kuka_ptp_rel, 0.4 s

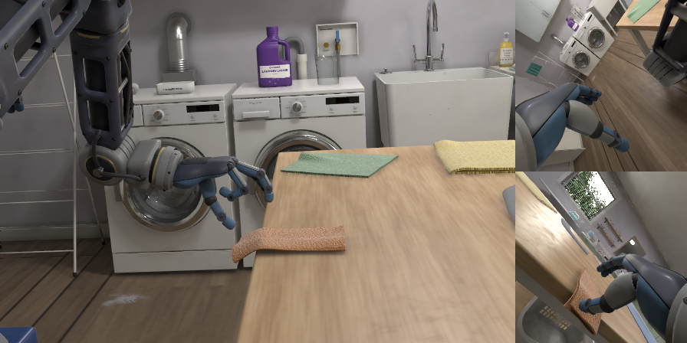R joints 20 50 19 106 86 -84 -27, 671 -378 48, -2 -58 -82, -2 -82 58, 57, tips 13 4 105, 20 74 105, 6 74 105, -8 34 56. L joints 2 9 31 117 134 -29 -117, 641 -40 215, 0 0 -100, -100 0 0, 81, tips 13 10 103, 18 -89 104, 3 -89 105, -11 -90 102. Torso joints 524. Camera -290 -481 318, 97 9 -22, 7 -100 -6

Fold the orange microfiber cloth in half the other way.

R: PTP_REL {A1 2.49, A2 0.70, A3 -0.20, A4 -5.91, A5 0.07, A6 4.13, A7 -6.15}
